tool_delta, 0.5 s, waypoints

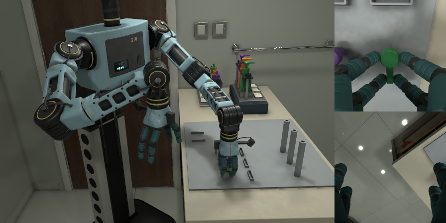R -40 473 765, 0 100 0, 63 0 78, 112, tips 19 -66 131, 19 66 131, -19 66 131, -19 -66 131. L 190 676 919, 0 100 0, -1 0 -100, 24, tips 19 19 131, 19 -21 131, -19 -12 132, -19 12 132. Base. Camera 720, -2 43 90, 100 4 0

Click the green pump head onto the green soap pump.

R500500500 L504484460500500500480t500478491i500532484m500531481r500470481 B500500500
